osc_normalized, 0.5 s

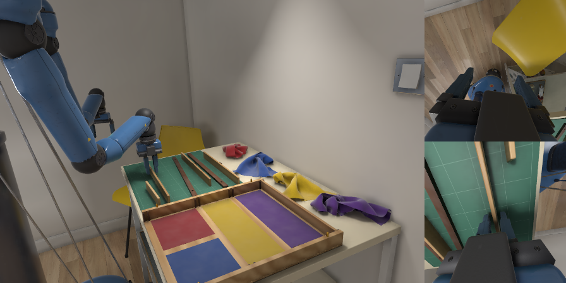R 388 98 826, -1 0 -100, -100 0 1, 24. L 245 639 870, 0 1 -100, 92 -39 0, 94. Base. Camera 195 -1021 1286, 37 88 -31, 91 -41 -7

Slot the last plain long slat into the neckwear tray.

[-0.002, -0.004, -0.047, -0.007, -0.002, 0.000, 0.49, 0.000, 0.000, 0.000, 0.000, 0.000, 0.000, -1.00, 0.000, 0.000, 0.000]
